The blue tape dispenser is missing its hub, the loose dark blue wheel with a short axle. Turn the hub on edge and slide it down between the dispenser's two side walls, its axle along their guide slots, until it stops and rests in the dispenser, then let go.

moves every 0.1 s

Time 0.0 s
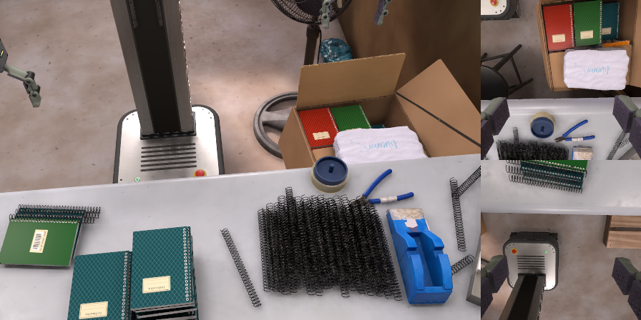C551 R386657409500600500401500490106e377610490 L558657473500600500599500510106e555556542

R499499501 L499498502500500500460
R497499501498500500500 L500495498501496502460
R495499500496500499500 L500491492502491505460
R491499500492500499500 L499485483504483510500
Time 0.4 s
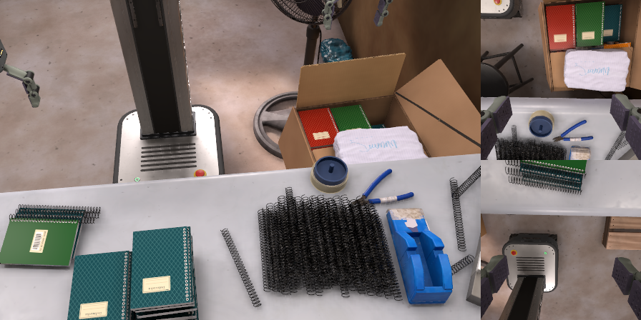C551 R385657409500600498401500490106e377610490 L558655471497600501599503515097e554560543

R488499499489500499500 L497479475505477514460
R485499498486500499500 L495475467506472518460
R483500497485500498500 L494472463507468520460
R483500497484500498500 L492471460508466522460
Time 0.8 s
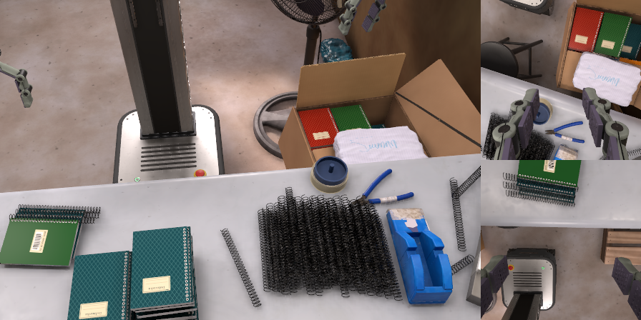C551 R381657408501599485401500490106e373613496 L558648462479598504589517543041e548577539

R482500498483500498500 L492469460509466523470
R483500499483500498500 L492468460509465523500
R482500499483500498500 L494467460508465522500
R483499499483500498500 L495467460508465522500
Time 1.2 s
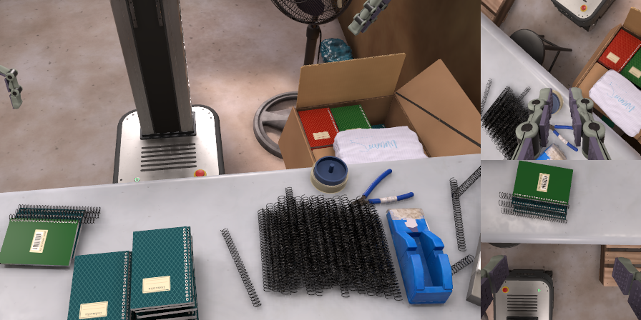C551 R376657407503595468401500490106e367616505 L557639450455589500561530573018e542585523

R482498499483500498500 L497467459508465522500
R483498498483500498500 L497467458508465522500
R483498498483500498500 L496467457508465522500
R483498497483500498500 L496467457508465522500
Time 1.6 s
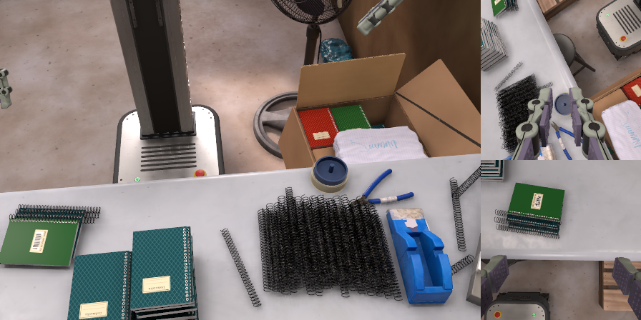C551 R372657406505588452401500490106e359616513 L556630437438577488523533592018e540582508

R483498497483500498500 L496467458508465522500
R483498498483500498500 L497467459508465522500
R483497498483499498500 L498468459508465521500
R483497499483500498500 L499469460508466521500
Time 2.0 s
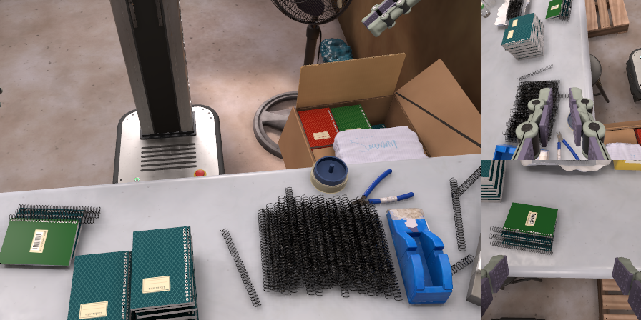C551 R367656405506578438401500490106e352615521 L556621424429564470482525595018e539576499

R484497499484500498500 L499471461507467520500
R486498499486500498500 L498474466506471518500
R488498499488500499500 L499478472505475515500
R490499500491500499500 L499483479504481511500
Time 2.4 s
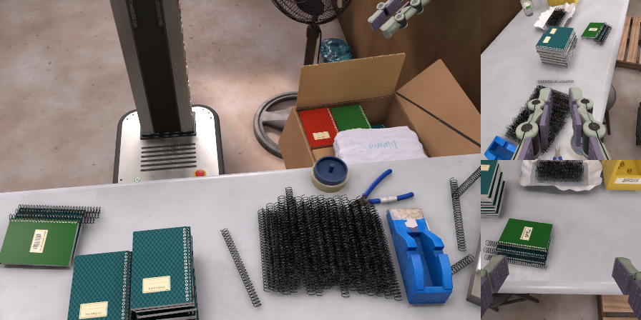C551 R363656405508568427401500490106e346613526 L555613413430553453451512586018e538575498

R492499501493500499500 L500487485503486508500
R494499501 L499491490502490506500
R496499501497500500500 L499494495
hold
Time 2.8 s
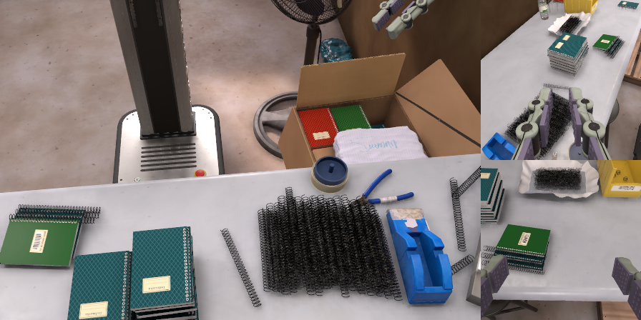C551 R361655404508565424401500490106e343612528 L556611410432550447442506581018e538576499

hold
hold
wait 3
R498499501 L497498503
R498499502 L497497503
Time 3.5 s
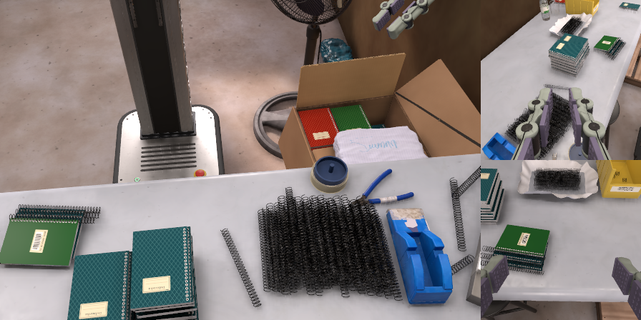C551 R361656405508564424401500490106e344612528 L556611410432550446441506581018e539576500

L497497503
hold
hold
hold
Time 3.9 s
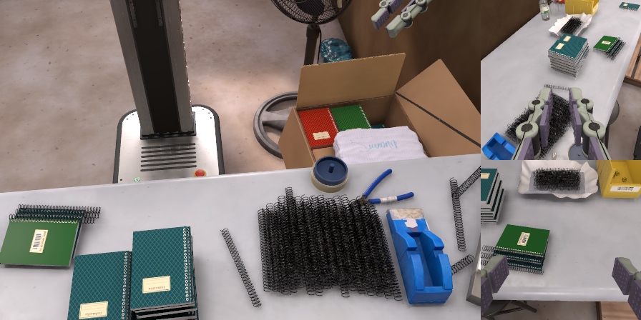C551 R361655405508564424401500490106e343612529 L555611410432550446441506581018e539577501

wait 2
R499498501e499503498 Le500503499
Re496507498 Le501507500
Re494511498 Le502512502
Re492514497 Le503515502
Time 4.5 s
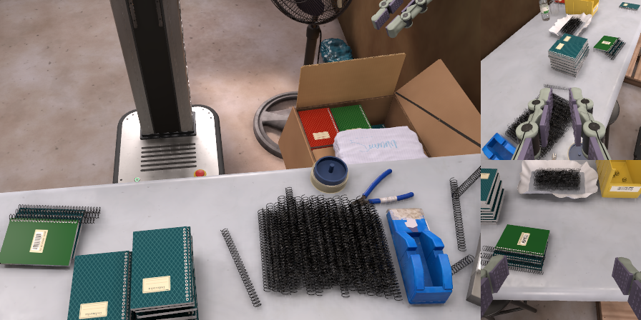C551 R361655405508564424401500490106e342613529 L555611410432550446441506581018e539578501

Re490517496 L498497502e503518502
Re488519496 Le504520502
Re486521495 Le504522501
Re485521494 Le504522501
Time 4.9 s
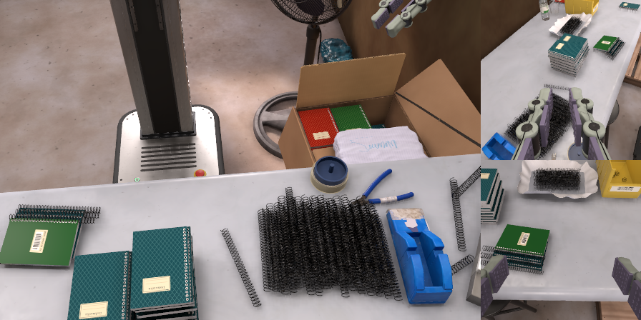C551 R361655405508564424401500490106e339618528 L555610410432550447441506581018e540584502

Re485521493 L499498501e504522499
Re484520493 Le503521499
Re485519492 L499499501e503520498
Re486517492 Le502519498
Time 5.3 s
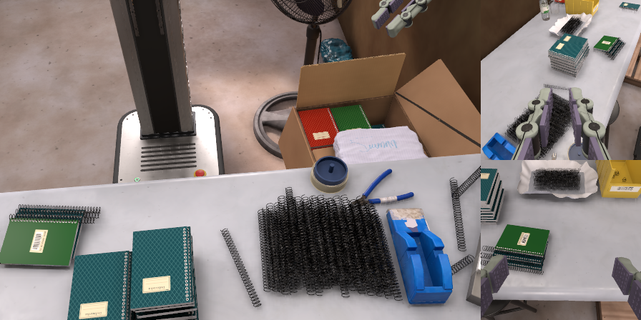C551 R361655405508564424401500490106e334624526 L555610410432550446441506581018e542591503

R499500501e488515493 Le502516497
Re490513493 Le501513497
L498499502
R499500501
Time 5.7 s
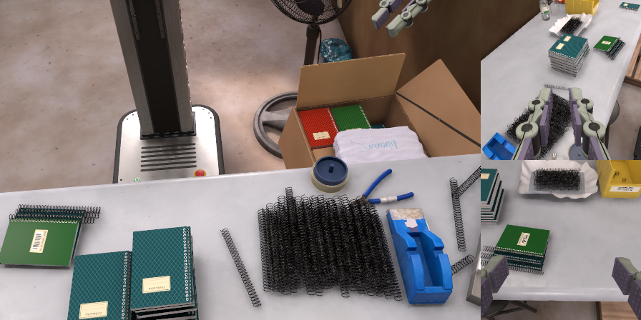C551 R361655405508564424401500490106e330628525 L555610410432550446441506581018e542595502

hold
R499500501
hold
hold
Re500503498 L499500501e499502497
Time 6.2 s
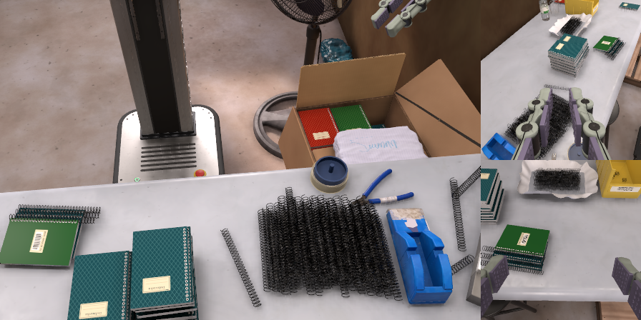C551 R361655405508564424401500490106e330628525 L555610410432550446441506581018e543596503

L499500501
R499499501 L499502501
Re497504497 L499503501e499505498
L499505502e499507498
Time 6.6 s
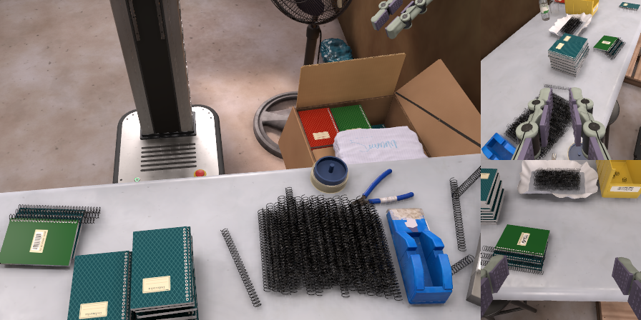C551 R361655405508564424401500490106e329629524 L555611410432550446441506581018e543597502

L499508502e499509498
Re494506495 L499509502e499510498
Re493507494 L498511501e499512498
R499499501e492508494 L498513501e499514498
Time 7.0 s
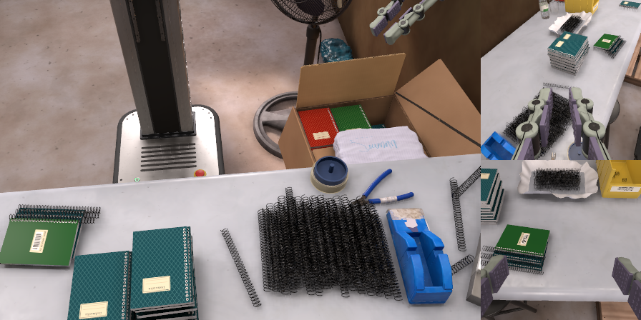C551 R361655405508564424401500490106e327630523 L555614410432550447441506581019e543600502

Re491509493 L498515501e499516498
Re490508492 L499516501e499518498
Re488509491 L499518502e499519498
Re487509491 L499520502e499521498
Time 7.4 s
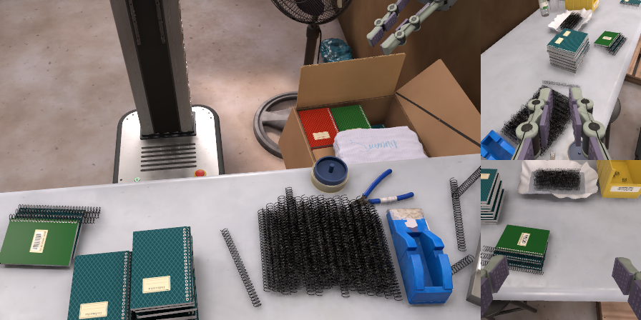C551 R361655405508564424401500490106e323632521 L555620410432550446441506581019e543605502

Re486509490 L499521502e499522498
Re486508489 L499523501e499524498
Re484508488 L499524501e499526499
R499498501e483507487 L499526501e499527498
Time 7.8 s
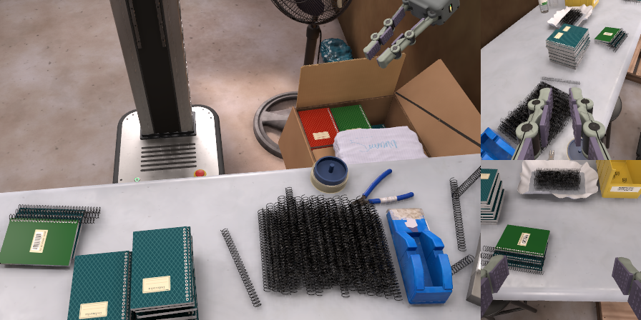C551 R361655405508564424401500490106e319634519 L555627410432550446441506581019e543612502

Re483506487 L499527501e499528498
Re483505487 L499528502e499529498
Re484505487 L499529502e499530498
Re484504487 L499530502e499531499
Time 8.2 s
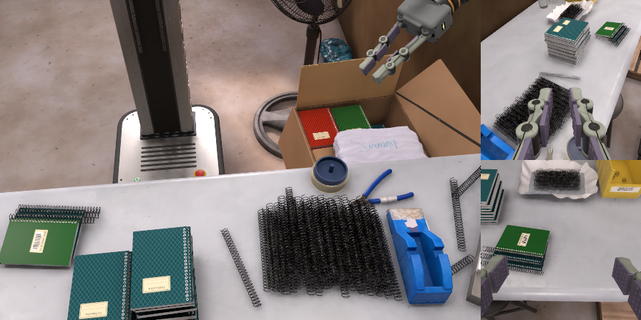C551 R361655405508564424401500490106e313636515 L555636410432550447441506581018e543620502

Re485504487 L499530501e499531498
Re486503488 L499531501e499531498
Re488504489 L499532501e499531498
Re489504489 L499532501e499531499
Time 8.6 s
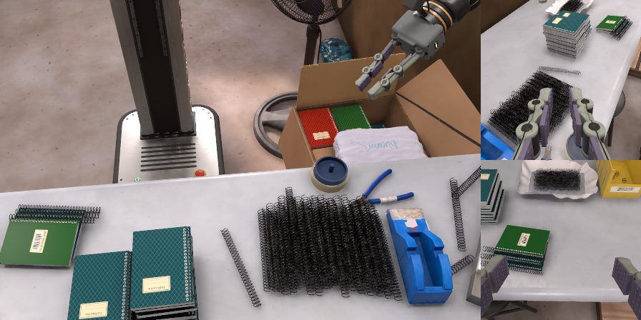C551 R361655405508564424401500490106e308636511 L555646410432550446441506581018e543630502

Re491506490 L499533502e499532499
Re492509490 L499533502e499532499
Re494512491 L499532502e499532499
Re496516491 L499531501e499531498
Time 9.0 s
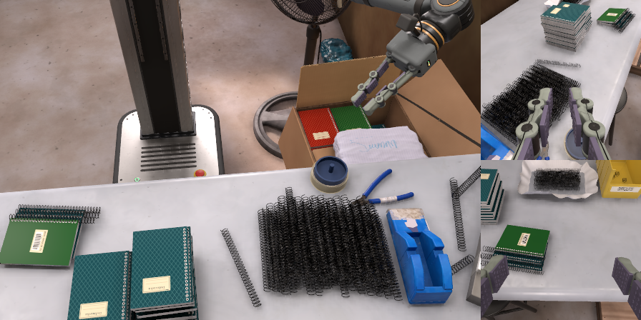C551 R361655405508564424401500490106e305637508 L555656410432550447441506581018e542639502

Re499521491 L499530501e499531498
Re501526490 L499530501e499530498
Re503531489 L499529501e499530498
Re506536488 L499529501e499530498
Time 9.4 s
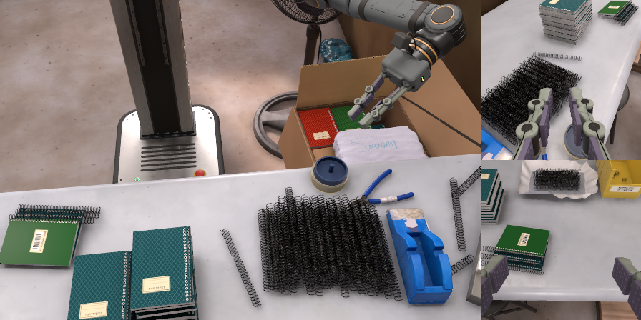C551 R361655405508564424401500490106e305643506 L555665410432550446441506581018e542648502

Re508540486 L499529501e499530498
Re510543483 L499529501e499530498
Re512546481 L499529501e499530498
Re515547478 L499529502e499530499
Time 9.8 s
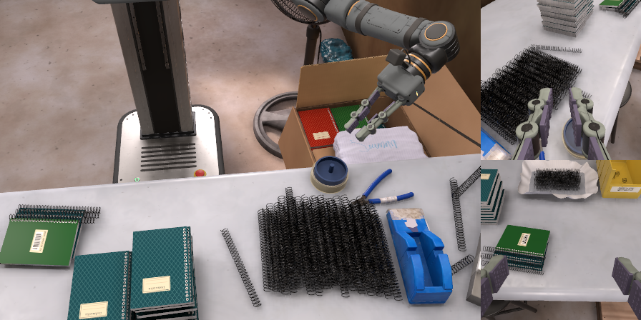C551 R361655405508564424401500490106e307655501 L555674410432550446441506581018e542657502

Re517547477 L499528502e499529499
Re518545475 L499527502e499528499
R499500501e519543474 L499526501e499527498
Re520541474 L499525501e499527498
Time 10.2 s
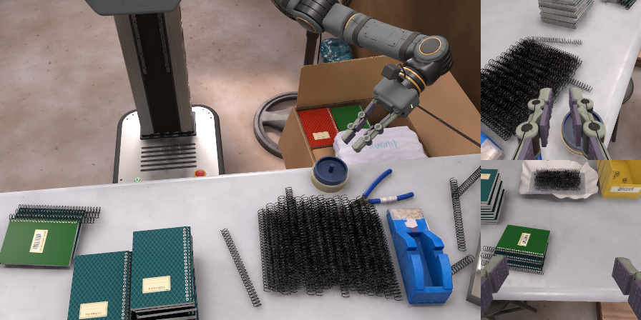C551 R361655405508564424401500489106e311667495 L555683410432550446441506581018e542666503

Re521539473 L499523501e499526497
Re522537472 L499522501e500526498
Re523535471 L499520501e499526497
R499500502e522531473 L499519501e500524498
